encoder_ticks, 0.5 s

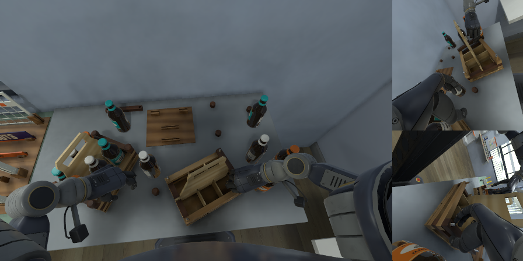R joints 95 63 -140 109 87 -36 -111, 269 -174 90, 40 11 -91, -36 93 -5, 30, tips 15 24 125, 24 69 125, 6 69 125, -10 40 66, -22 39 60. L joints -31 -39 44 128 57 -76 -58, 250 202 173, -1 0 -100, -58 81 0, 41, tips 15 -19 124, 24 -75 125, 6 -74 125, -10 -40 66, -21 -39 59. Torso joints 749. Base. Head -6 60. Camera 97 -7 773, 49 -5 -87, -10 -99 0
3128,2761,457,3289,3035,1635,781,30,15,24,125,24,69,125,6,69,125,-10,40,66,-22,39,60,1693,1599,2545,3507,2699,1179,1387,41,15,-19,124,24,-75,125,6,-74,125,-10,-40,66,-21,-39,59,749,0,0,2048,1983,2732

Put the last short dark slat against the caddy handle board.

3133,2795,477,3335,3037,1620,809,30,15,24,125,24,69,125,6,69,125,-10,40,66,-21,39,59,1778,1666,2518,3569,2635,1113,1432,80,15,1,124,24,-94,125,6,-94,125,-10,-40,66,-21,-39,59,749,0,0,2048,1982,2732
